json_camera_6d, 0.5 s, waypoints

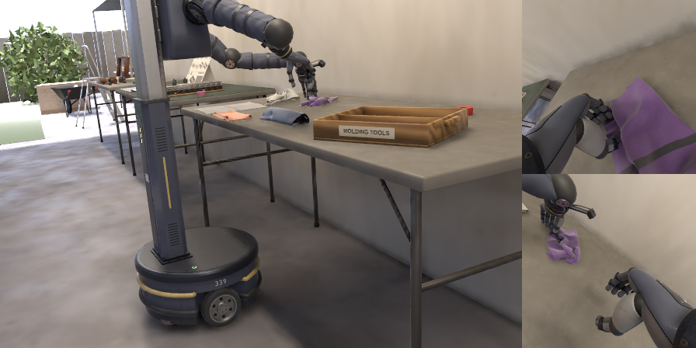R 159 -373 2030, 17 92 37, 86 -32 39, 51, tips 15 14 124, 21 79 125, 4 80 126, -12 80 121, -27 82 109. L 244 -360 2413, 8 96 26, -39 27 -88, 35, tips 16 -26 123, 21 -74 125, 4 -78 124, -12 -76 121, -27 -78 109. Base. Camera 1086, -8 -97 -25
{"right": {"position": [0.159, -0.373, 2.030], "rotation": [-0.475, -0.250, 0.844, 0.864, -0.316, 0.392], "gripper": 0.051, "thumb": [0.015, 0.014, 0.124], "index": [0.021, 0.079, 0.125], "middle": [0.004, 0.080, 0.126], "ring": [-0.012, 0.080, 0.121], "little": [-0.027, 0.082, 0.109]}, "left": {"position": [0.244, -0.360, 2.413], "rotation": [0.916, 0.028, -0.401, -0.393, 0.272, -0.879], "gripper": 0.035, "thumb": [0.016, -0.026, 0.123], "index": [0.021, -0.074, 0.125], "middle": [0.004, -0.078, 0.124], "ring": [-0.012, -0.076, 0.121], "little": [-0.027, -0.078, 0.109]}, "base": [0.000, 0.000, 0.000]}

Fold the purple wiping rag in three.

{"right": {"position": [0.160, -0.373, 2.030], "rotation": [-0.475, -0.250, 0.844, 0.864, -0.316, 0.393], "gripper": 0.051, "thumb": [0.016, 0.014, 0.124], "index": [0.021, 0.080, 0.125], "middle": [0.004, 0.080, 0.126], "ring": [-0.012, 0.080, 0.121], "little": [-0.027, 0.083, 0.109]}, "left": {"position": [0.244, -0.356, 2.415], "rotation": [0.916, 0.026, -0.401, -0.391, 0.280, -0.877], "gripper": 0.015, "thumb": [0.016, -0.036, 0.121], "index": [0.021, -0.065, 0.124], "middle": [0.004, -0.069, 0.124], "ring": [-0.012, -0.067, 0.121], "little": [-0.027, -0.068, 0.109]}, "base": [0.000, 0.000, 0.000]}
